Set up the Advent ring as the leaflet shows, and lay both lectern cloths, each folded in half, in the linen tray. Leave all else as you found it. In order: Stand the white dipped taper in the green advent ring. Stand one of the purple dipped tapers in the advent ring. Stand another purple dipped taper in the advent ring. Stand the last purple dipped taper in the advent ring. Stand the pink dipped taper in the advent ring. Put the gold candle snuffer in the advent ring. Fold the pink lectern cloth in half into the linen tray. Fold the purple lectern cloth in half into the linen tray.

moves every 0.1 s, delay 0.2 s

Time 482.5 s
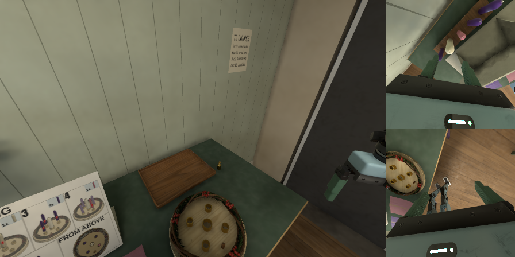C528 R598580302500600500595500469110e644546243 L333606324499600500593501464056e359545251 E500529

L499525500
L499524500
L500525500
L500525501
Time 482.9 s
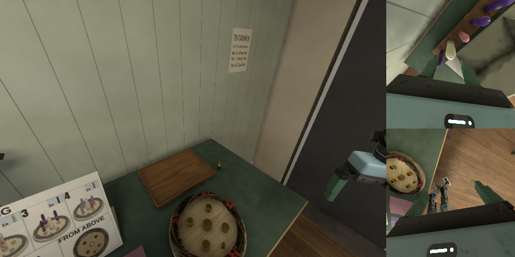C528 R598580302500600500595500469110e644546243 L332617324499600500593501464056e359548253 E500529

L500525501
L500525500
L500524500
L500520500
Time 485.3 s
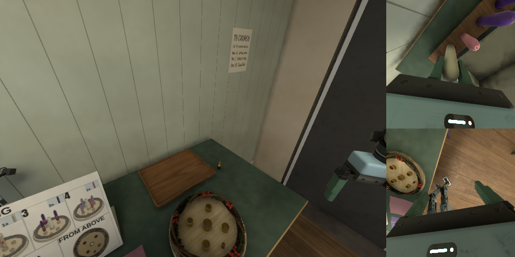C528 R598581303500600500595500469110e644546243 L332632324499600500593501464031e360553256 E500529

L500482501
L500485499
L500489499
hold
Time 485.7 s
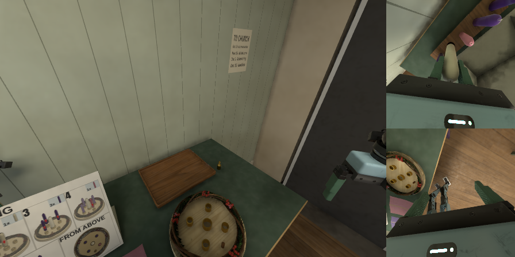C528 R598581303500600500595500469110e644546243 L332624325499600500593501464031e360550255 E500529

hold
hold
L500488500
L500475500
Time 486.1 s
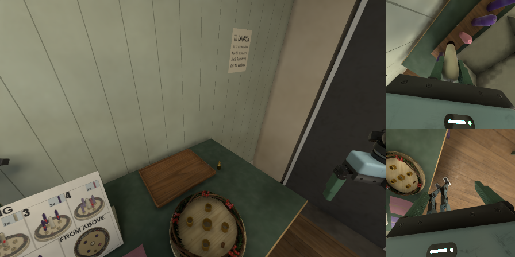C528 R598581303500600500595500469110e644546243 L332622325499600500593501464031e359550254 E500529

L500463500
L500455500
L501450500
L500450500e502484502
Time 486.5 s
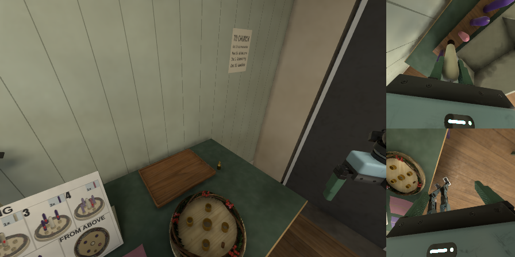C528 R598581303500600500595500469110e644546243 L332612325499600500593501464031e359548253 E500529

L499450500e503482505
L500450500e504483507
L503452500e505484507
L508453500e505483505
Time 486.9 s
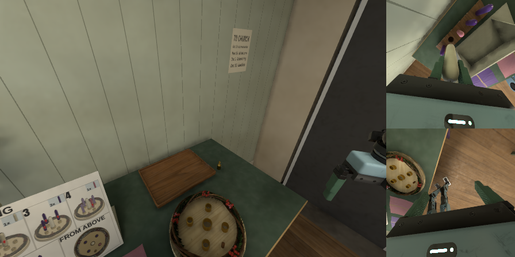C528 R598581303500600500595500469110e644546243 L332589324499600501593501464031e360541252 E500529

L520461498500502500500
L532470496499503500500
L540475496500503500500
L545483496500503499500
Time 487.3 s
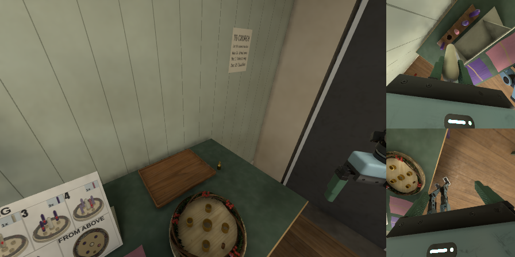C528 R598580302500600500595500469110e644546242 L336569323499600500593501463031e361534253 E500529

L548490499500504499500
L550496502500504499500e501496499
L552499503499503499500e502494501
L553500503500503499500
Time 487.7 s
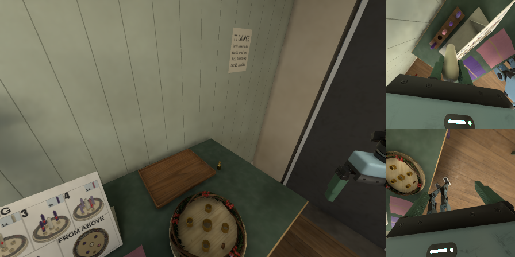C528 R598580302500600500595500469110e644546243 L355561322499600501591501458031e360534250 E500529

L552503503499503500500
L551498503500504500500
L552501504500504499500
L552501504500503499500e510488514
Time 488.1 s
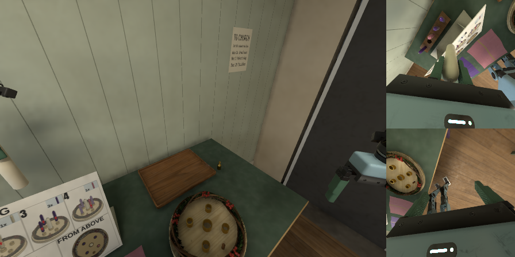C528 R598580302500600500595500469110e644546242 L378560322499600500589501454031e362531252 E500529

L551500504500503499500e512486516
L551500504500503499500e514487518
L550505503499504499500e515490520
L549506503500504499500e516489519
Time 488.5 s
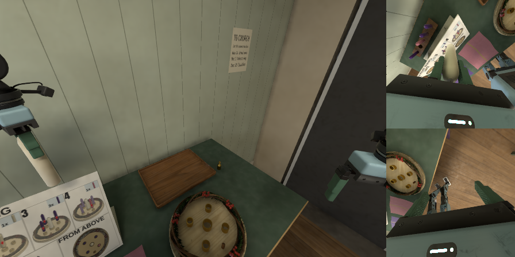C528 R598580302500600500595500469110e644546242 L400560324499600501586501449031e366526258 E500529

L548515502500503500500e516494521
L548519502500502500500e517496522
L547520503500502500500e519496522
L546521503500503499500e522497524
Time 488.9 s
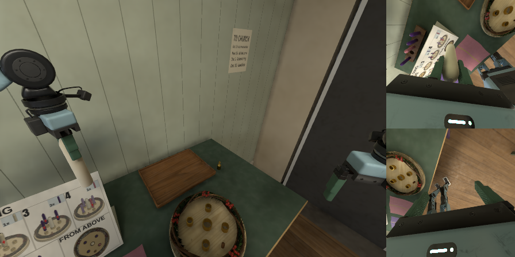C528 R598581303500600500595500469110e644546243 L422565326499600500583501445031e373522268 E500529

L546522503500503499500e523498524
L545524502500503500500e525500525
L545522502501503500500e528500524
L545521503501503499500e530501523
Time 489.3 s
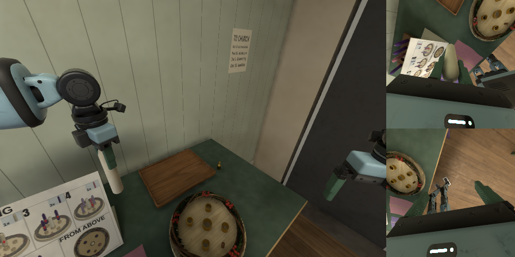C528 R598581303500600500595500469110e644546243 L443574327499600500581500442031e383521279 E500529

L545521503500502499500e532503524
L544522503500502500500e534505524
L545522503500503500500e536506523
L546520503500503500500e539506520
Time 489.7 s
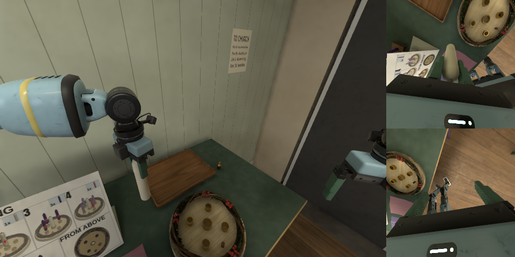C528 R598581303500600500595500469110e644546243 L463584329499600500579501438031e397521290 E500529

L546522502500503500500e540509518
L545520502e540510515
L545522502500502499500e541512514
L545522503500503499500
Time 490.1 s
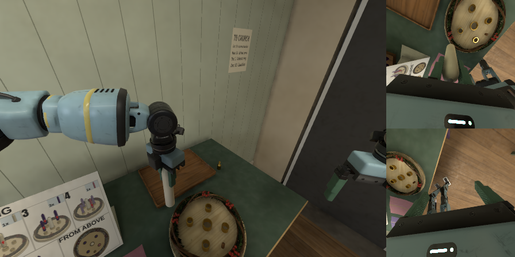C528 R598580303500600500595500469110e644546243 L483593329499600500576501435031e414524299 E500529

L545521502500503500500
L543519502501503500500
L535516502
L525512501500501499500e526508501
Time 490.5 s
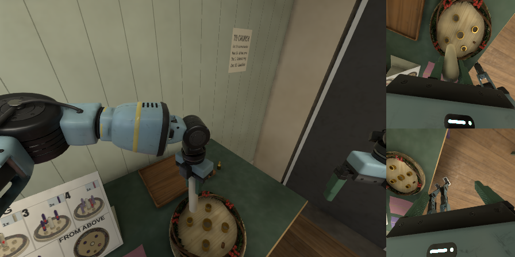C528 R598581303500600500595500469110e644546243 L503603330499600500574500432031e433531304 E500529

L513506501500501499500e513503500
hold
hold
hold
